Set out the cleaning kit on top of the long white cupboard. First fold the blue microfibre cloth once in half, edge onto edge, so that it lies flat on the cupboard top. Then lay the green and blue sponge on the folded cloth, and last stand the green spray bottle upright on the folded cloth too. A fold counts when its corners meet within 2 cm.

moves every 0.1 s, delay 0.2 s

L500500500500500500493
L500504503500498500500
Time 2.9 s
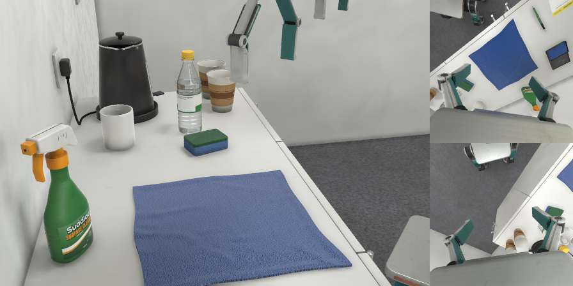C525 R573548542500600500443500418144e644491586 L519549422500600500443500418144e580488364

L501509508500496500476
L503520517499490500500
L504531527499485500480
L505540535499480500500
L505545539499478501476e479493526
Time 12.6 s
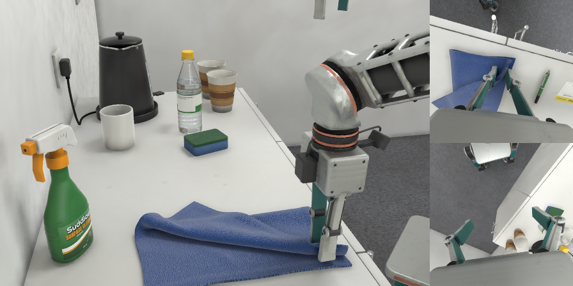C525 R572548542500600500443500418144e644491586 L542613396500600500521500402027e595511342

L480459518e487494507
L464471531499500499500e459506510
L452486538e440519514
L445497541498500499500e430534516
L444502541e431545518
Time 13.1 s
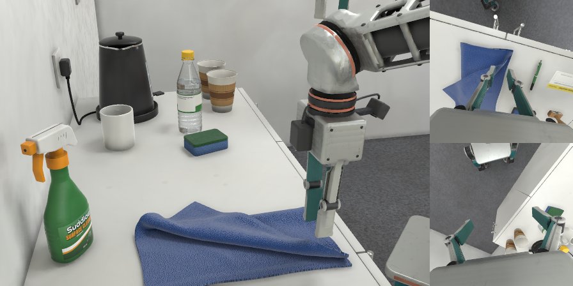C525 R573548542500600500443500418144e644491586 L537599397500600500521500402032e596507344

L454503533e446544515
L466503524e461541512
L475502517e471539510
L479501515e475550508
L480502513499499500500
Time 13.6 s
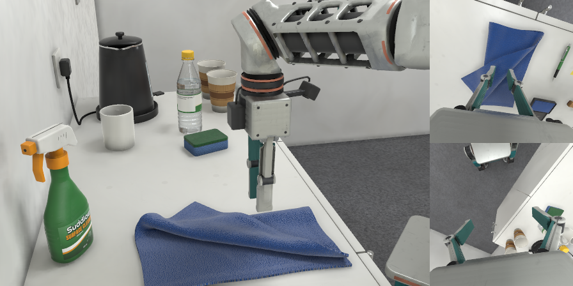C525 R572548542500600500443500418144e644491586 L516599412502600498521498402032e570522350

Re501500500 L478502514e472591520
L473503517e469586532
L467502522499500501500
L463502528
L458502531498501501500
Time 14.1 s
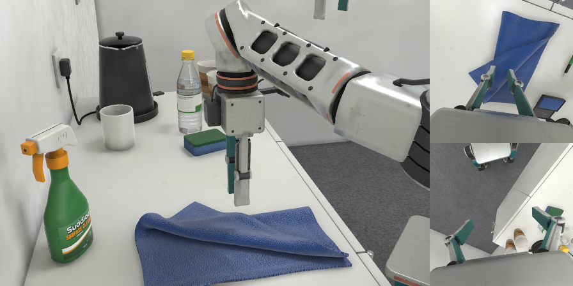C525 R572548541500600500443500418144e644491586 L507599417502600498523498403032e559552355

L453502534498501501500e465513552
L457501531e470503546
L466501524e478497535
L480500514e488496519
hold
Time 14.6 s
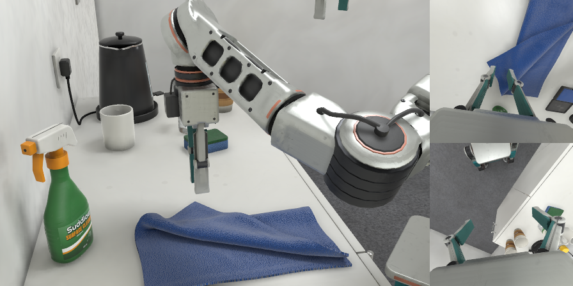C525 R573548542500600500443500418144e644490586 L490601429502600496522496402032e545564376

L497500502500500501500
L499500500
hold
hold
hold
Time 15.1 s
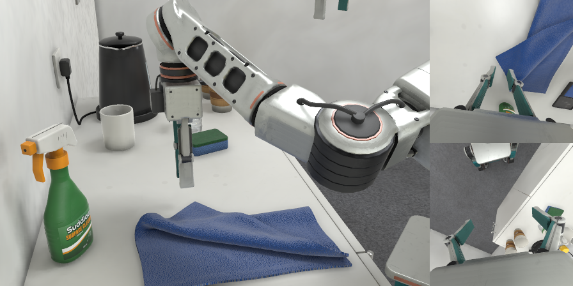C525 R573548542500600500443500418144e644491586 L484601433502600496521495402032e541562381

L503506501500502500500
L505514504500504500500e503502496
L509524506500507500500
L510530507500508500500
L509531506500507500500
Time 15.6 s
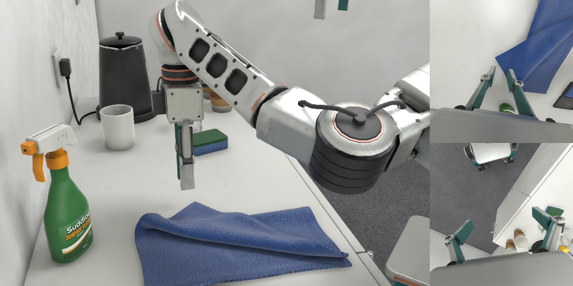C525 R573548542500600500443500418144e644491586 L485602433501600496520495402032e542563380

L506528505
L503523503
L502519501
L501513498
L500507497500500500491
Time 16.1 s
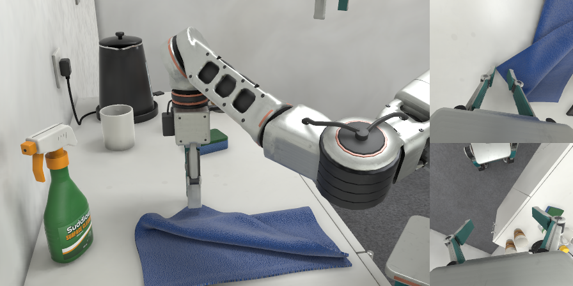C525 R573548542500600500443500418144e644490586 L488614436501600495512495401032e544568379

L501504495
L500504495500500500490
L501503494500500500490
L501503495500500500490
L501503495500500500490
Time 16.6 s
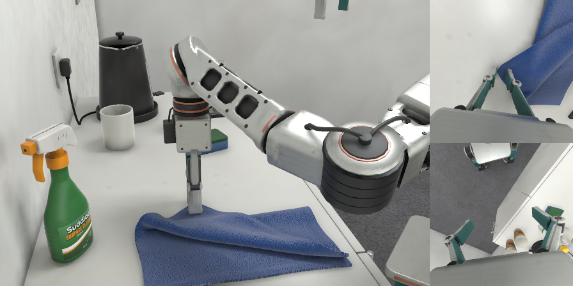C525 R573548542500600500443500418144e644490586 L489616435500600495512495401022e545569378

L501503496500500499494
L500503496500500499495
L500501496
L500496495501501500500e502501496
L500488495502503500500
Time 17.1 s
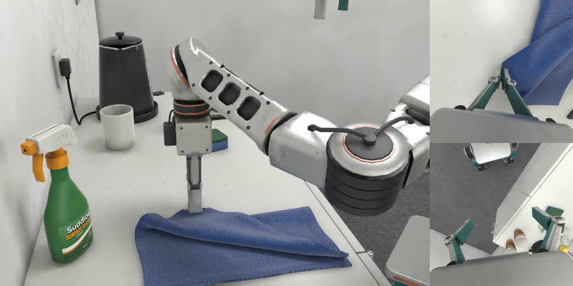C525 R573548542500600500443500418144e644490586 L489617433501600495512495401004e546569376

L499474492504507500500
L497461490505510500500
L495454482504512500500
L493454475502513500500
L491459467500514500500
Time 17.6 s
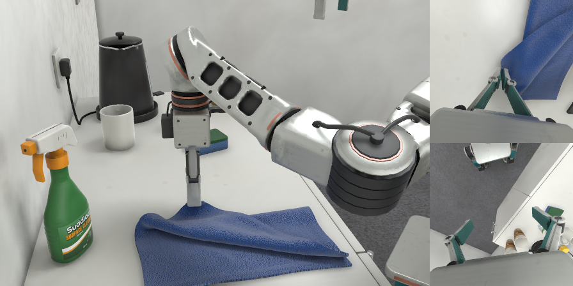C525 R573548542500600500443500418144e644491586 L489610430500600499505499400004e546566374

L489464461500514500500
L488472456500514500500
L488479455500513500500
L490486462500510500500
L493492472499507500500e505490492
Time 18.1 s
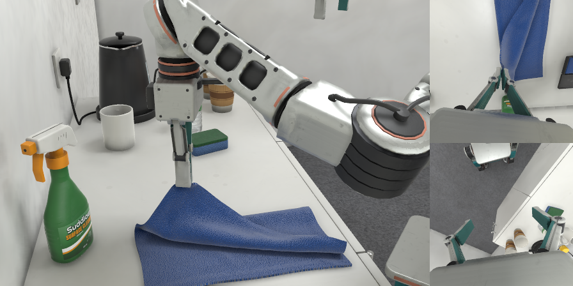C525 R573548542500600500443500418144e644491586 L485593417500600501486501401004e548557369

L496496484499504500500e503492495
hold
hold
hold
hold
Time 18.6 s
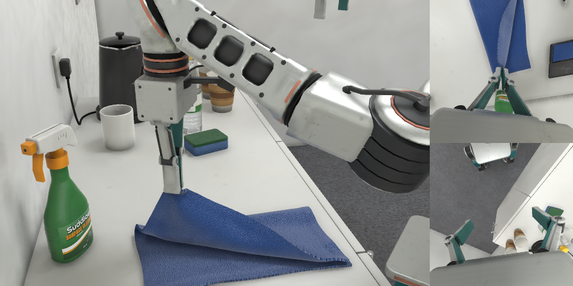C525 R573548542500600500443500418144e644491586 L482589405500600500475501403004e550553365

L500500500
L499501496500501500500
L497502490500503500500
L493505478500506500500
L489509465500510500500
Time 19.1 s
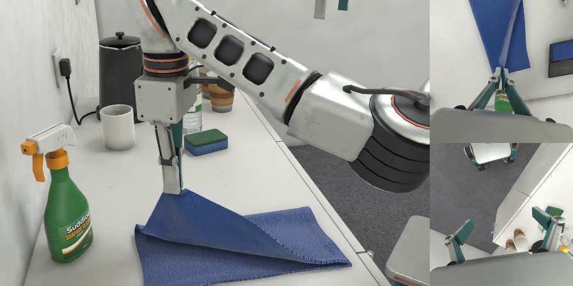C525 R573548542500600500443500418144e644491586 L482589405500600500475500403004e550553365

L487516456500513500500
L486524453500515500500
L488531457500515501500
L490536464500514501500
L493537473499511501500
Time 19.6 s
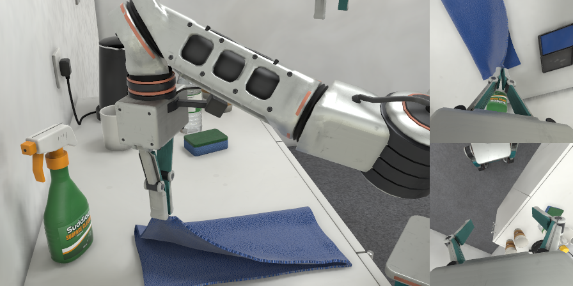C525 R573548542500600500443500418144e644491586 L478594392501600501462501408004e553554362

L495535482499508501500e505510496
L496530489e503509498
L498525493500503500500
L498518496500502500520
L499511498
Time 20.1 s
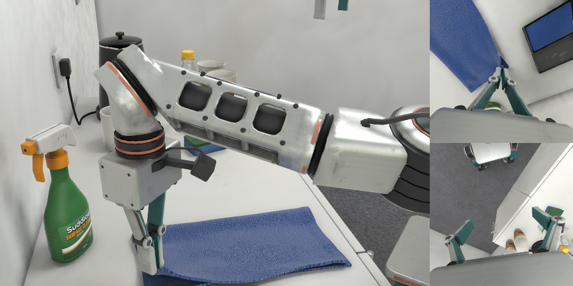C525 R573548542500600500443500418144e644491586 L475609380500600500448501414004e556557360

hold
L500502500
hold
hold
hold
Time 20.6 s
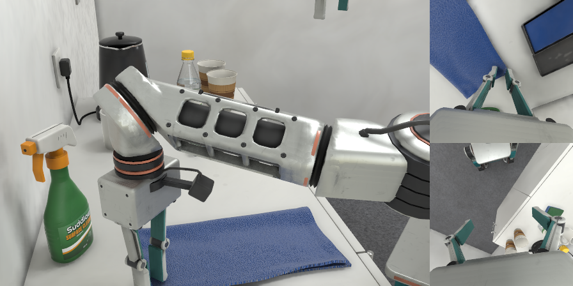C525 R573548542500600500443500418144e644491586 L475614379500600500447501415024e556558360

hold
L496499494500500500508
L492496487
L490484484
L491471488500500500510
L498459505500501500500
L506456525500502500510
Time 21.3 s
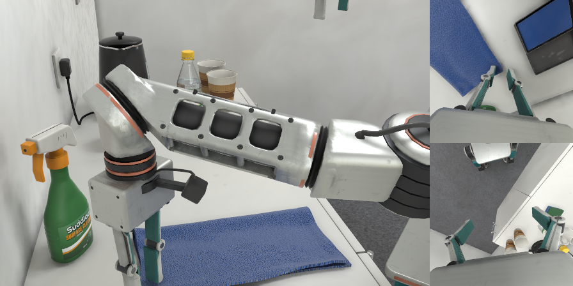C525 R572548541500600500443500418144e644491586 L472611375501600501447501415035e555559361

L511466545499504500500
L512480558499505500509
L512491566500506500500
L512496569500507500510
L513497570501507500500
